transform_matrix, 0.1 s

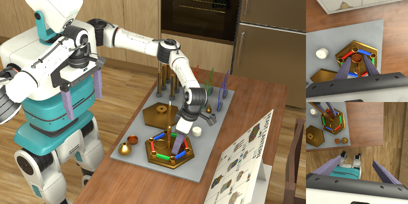R 289 -97 1168, 0 0 -100, 0 -100 0, 128. L 523 131 926, -22 -5 -97, 22 -98 0, 50. Base. Camera 1096 -835 1997, -46 65 -61, 82 57 -1
right matrix: 1.000 0.000 0.000 0.289 0.000 -1.000 0.000 -0.097 0.000 0.000 -1.000 1.168; gripper: 0.128
left matrix: 0.950 0.222 -0.219 0.523 0.215 -0.975 -0.053 0.131 -0.226 0.003 -0.974 0.926; gripper: 0.050
base: 0.000 0.000 0.000

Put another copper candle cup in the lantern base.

right matrix: 1.000 0.000 0.000 0.289 0.000 -1.000 0.000 -0.098 0.000 0.000 -1.000 1.168
left matrix: 0.950 0.221 -0.221 0.522 0.215 -0.975 -0.052 0.131 -0.227 0.002 -0.974 0.927
